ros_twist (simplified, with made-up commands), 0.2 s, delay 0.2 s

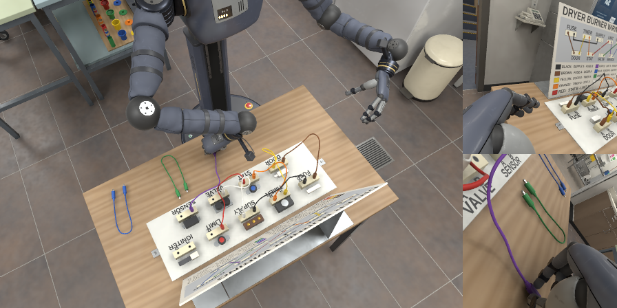R 375 -236 18, -30 6 -95, -17 -98 0, 0, tips 15 36 124, 16 59 124, 6 44 68, -10 42 61, -21 41 55. L 539 236 140, -16 -79 -59, -96 25 -9, 96, tips 15 12 123, 21 -106 124, 4 -106 125, -13 -107 122, -28 -104 102. Camera 941 -442 1131, -42 20 -89, 51 86 -4

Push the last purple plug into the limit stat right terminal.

right_twist: {linear: {x: 0.000, y: 0.000, z: 0.003}, angular: {x: 0.00, y: 0.00, z: 0.00}}
right_gripper: {position: 0.000}
right_thumb: {thumb_x: 0.000, thumb_y: 0.000, thumb_z: 0.000}
right_index: {index_x: 0.000, index_y: 0.000, index_z: 0.000}
right_middle: {middle_x: 0.000, middle_y: 0.000, middle_z: 0.000}
right_ring: {ring_x: 0.000, ring_y: 0.000, ring_z: 0.000}
right_little: {little_x: 0.000, little_y: 0.000, little_z: 0.000}
left_twist: {linear: {x: 0.000, y: 0.000, z: 0.000}, angular: {x: 0.00, y: 0.00, z: 0.00}}
left_gripper: {position: 0.096}
left_thumb: {thumb_x: 0.000, thumb_y: 0.000, thumb_z: 0.000}
left_index: {index_x: 0.000, index_y: 0.000, index_z: 0.000}
left_middle: {middle_x: 0.000, middle_y: 0.000, middle_z: 0.000}
left_ring: {ring_x: 0.000, ring_y: 0.000, ring_z: 0.000}
left_little: {little_x: 0.000, little_y: 0.000, little_z: 0.000}
